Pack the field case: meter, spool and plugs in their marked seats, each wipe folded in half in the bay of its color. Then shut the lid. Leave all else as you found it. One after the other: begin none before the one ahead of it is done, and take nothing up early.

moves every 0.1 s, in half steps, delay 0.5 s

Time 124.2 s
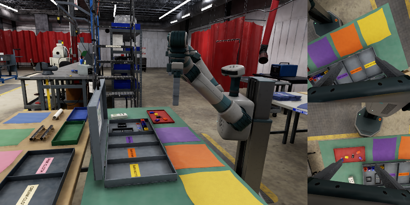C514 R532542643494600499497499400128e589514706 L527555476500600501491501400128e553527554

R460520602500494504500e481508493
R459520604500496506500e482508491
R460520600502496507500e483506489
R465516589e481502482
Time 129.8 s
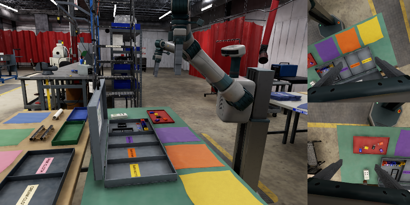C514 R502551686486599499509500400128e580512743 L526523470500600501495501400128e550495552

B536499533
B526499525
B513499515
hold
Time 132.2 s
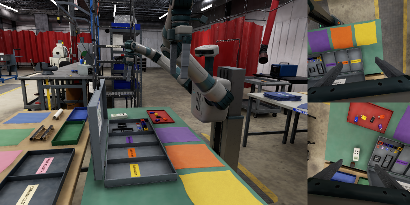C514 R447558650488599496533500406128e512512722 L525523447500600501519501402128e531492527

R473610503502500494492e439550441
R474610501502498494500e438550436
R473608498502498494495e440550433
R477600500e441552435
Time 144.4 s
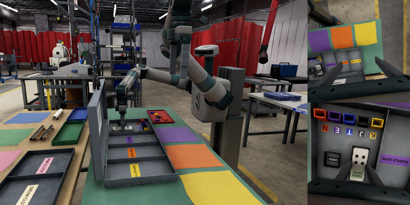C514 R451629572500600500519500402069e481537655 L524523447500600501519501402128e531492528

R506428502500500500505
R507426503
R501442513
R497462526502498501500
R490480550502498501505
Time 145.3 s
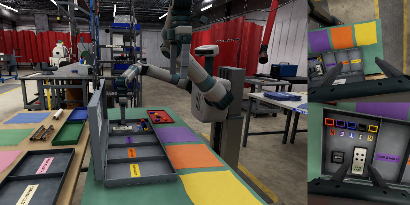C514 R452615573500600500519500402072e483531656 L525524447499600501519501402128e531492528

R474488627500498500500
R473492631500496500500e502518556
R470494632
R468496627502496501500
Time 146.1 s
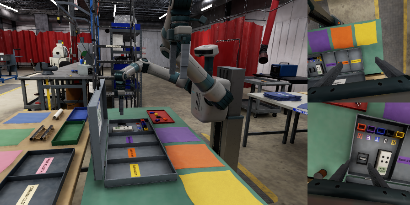C514 R444611607500600500523500403072e486528685 L524523448500600501519501402128e531492528

R436504585502494501500
R423504576502492501500
R414506564502492501504
R410510547502492501500
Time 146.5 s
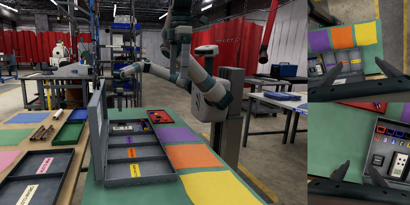C514 R437610627500600500525500403072e490531700 L525523447500600501519501402128e531493528

R413518532502492501500
R419526517
R428530509501494503500
R444528502
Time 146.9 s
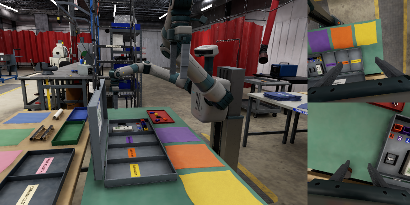C514 R425611642500600500530500404072e491534706 L524523447500600501519501402128e531492528

R460522500501498503503
R479514499
R494508500501500503495
hold
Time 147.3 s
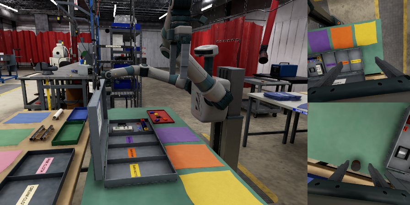C514 R409614647501600500534500406076e486539698 L524524447500600501519501402128e531492527

hold
hold
R506502502500498500500
hold
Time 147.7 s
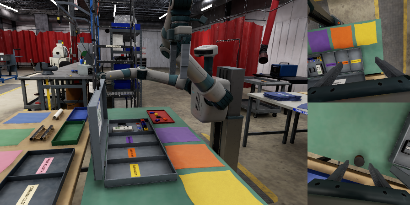C514 R402617647501600501535500406079e483544690 L524524447500600501519501402128e531492528

hold
hold
R508514501500500500503
R509528499500498500495
R509544499
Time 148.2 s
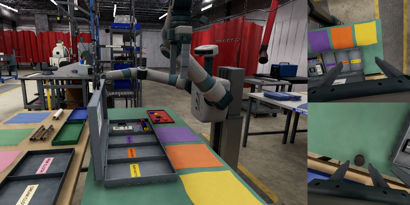C514 R402617647500600501535501406074e482544689 L525523447500600501519501402128e531492528

R509552499500498500489
R508554501
R507550503
R507538503
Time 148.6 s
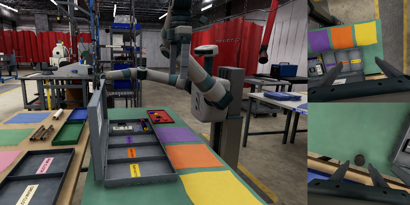C514 R401618647500600500535500406077e482545689 L524523447500600501519501402128e531492528

R507528503
hold
R505506504499500502503
hold
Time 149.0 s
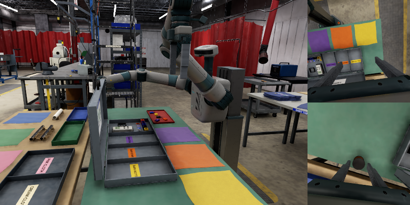C514 R402627646500600500536500407066e482549690 L524524447500600501519501402128e531492527

R505500504500500500495
hold
hold
hold
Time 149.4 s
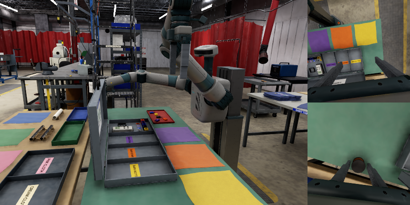C514 R402631646500600500535500407066e481551690 L524524447500600501519501402128e531492527

hold
hold
R506502502
hold
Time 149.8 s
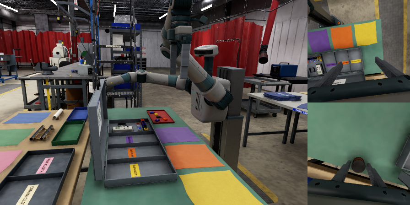C514 R402631646500600500535500406064e481551690 L525523447500600501519501402128e531492527

hold
R505500504500498500494
R504498506
hold
R505498504500500500494
R505500504
R506500502500500500494
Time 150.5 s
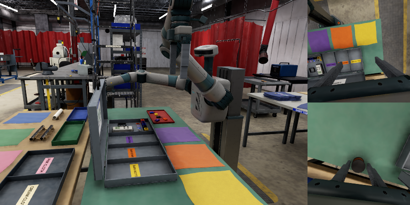C514 R402631646500600500535500406064e481552690 L524524447500600501519501402128e531492527

hold
R507502503499500502494
hold
hold
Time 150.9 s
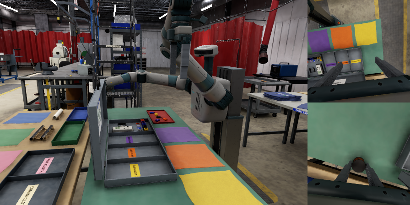C514 R402631646500600500536500407052e481552690 L524523447500600501519501402128e531492528

R505502504
hold
hold
R505502504500500500500
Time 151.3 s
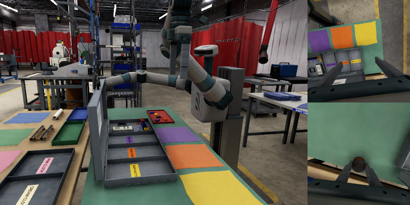C514 R402631646500600500536500407049e481551690 L524524447500600501519501402128e531492527

hold
hold
hold
R507478505
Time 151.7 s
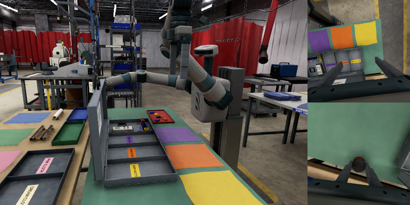C514 R402631646500600500536500407049e482551691 L524524447500600501519501402128e531492527

R509454505e485494432
R513430505
R525424501
R546436496500500500500
R569452492501504498500
R590468487501506498500
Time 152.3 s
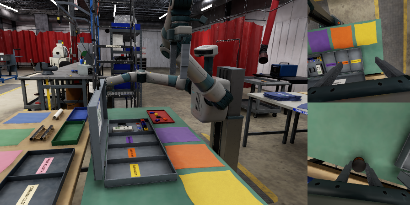C514 R402629646500600500536500407049e482551691 L524524447500600501519501402128e531492527

R602476485501508498500
R601486476501506498500
R594492467499506497500e494488476
R580498451499508497500
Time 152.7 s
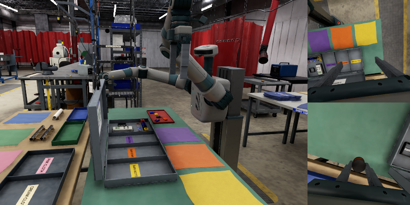C514 R407617646499600499535500406049e484543694 L525524447500600501519501402128e531492527

R572500437499510497500
R567504425501510498500
R563504417500508500500
R554502411500508500500e467498400
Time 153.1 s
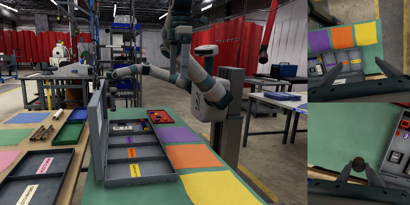C514 R424612642499600500532500405049e489537704 L525523447500600501519501402128e531492527

R544502410498508499500e467500394
R535508413498506499500e465506387
R529516417498506499500
R525526422
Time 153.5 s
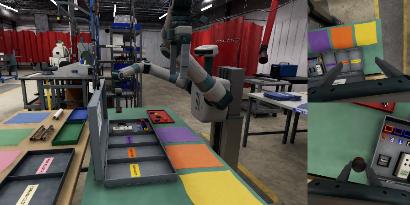C514 R436612630500600500526500403049e490533704 L524524447500600501519501402128e531492527

R520532430500504500500
R516532446500504500500
R512526462
R508516479
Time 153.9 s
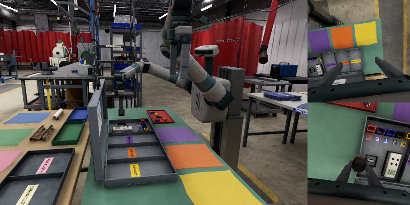C514 R443613613500600500522500402049e488530693 L525524447500600501519501402128e531493528

hold
hold
hold
R501510503
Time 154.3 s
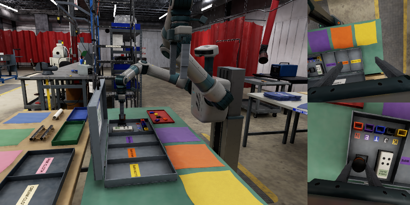C514 R446618601500600500519500402049e484532683 L524524447500600501519501402128e531493528

R501518503
R500524500499500502500
R500524500
R502518501
hold
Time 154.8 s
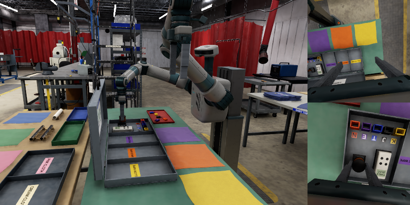C514 R447620599500600500519500402049e484533680 L524523447500600501519501402128e531492528

hold
hold
hold
hold
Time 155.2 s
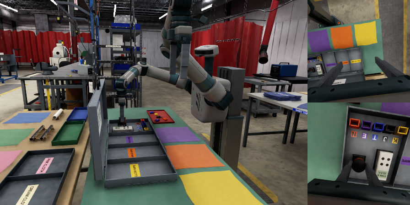C514 R446623599500600500519500402049e483535680 L524524447500600501519501402128e531492528

R500500504
hold
hold
R502500505
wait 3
R501502503
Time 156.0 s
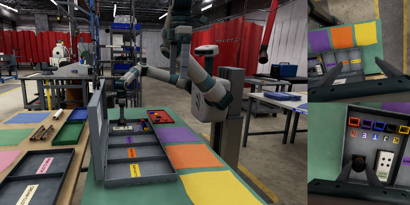C514 R446624599500600500519500402049e483535680 L524524447500600501519501402128e531492528

R501504503
R501510503
R501512503
R501512503
R501512503
R502512501e487524448
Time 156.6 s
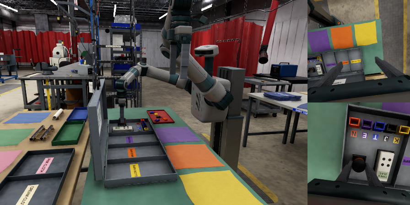C514 R446624599500600500519500402049e483535680 L524523447500600501519501402128e531492528

R500512500e487524448
R500510500e487524448
R502512501
R506498502 L505502504
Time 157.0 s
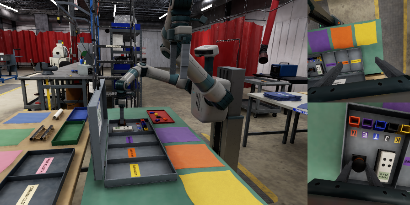C514 R446626599499600500519500402049e483536680 L524523447500600501519501402128e531492528

hold
R504492501
hold
hold
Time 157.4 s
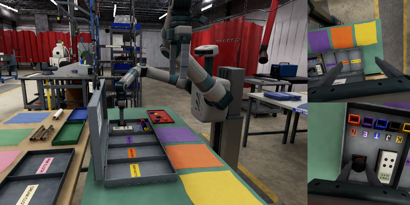C514 R446628599500600500519500402049e482537679 L524523447500600501519501402128e531492528

hold
R502500501498502499500
R501502503
R503506503
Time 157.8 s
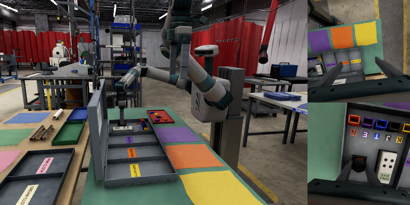C514 R446628599499600500519500402049e482536679 L524524448500600501519501402128e531493528

R503508503498500499500
R503510503
R501508503
R501510503
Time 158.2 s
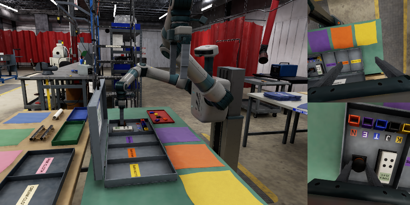C514 R446628599500600500519500402049e482536679 L525524448500600501519501402128e531493528

R501512503
R503500503 L502502505
hold
hold
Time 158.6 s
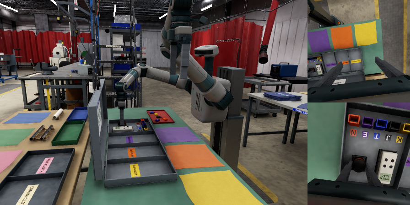C514 R446629599500600500519500402049e482537679 L525524448500600501519501402128e531493528

hold
hold
hold
R501502503500500500490
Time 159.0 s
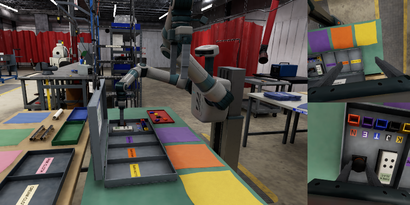C514 R446629599500600500519500402049e482538679 L525524448499600501519501402128e531493528

hold
R500502504500500500514
R500502504500500500513
hold
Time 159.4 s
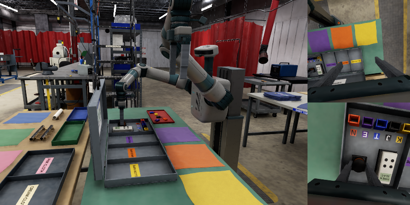C514 R446629599500600499519499402049e482537679 L524524448500600501519501402128e531493528

hold
hold
R503500503
hold
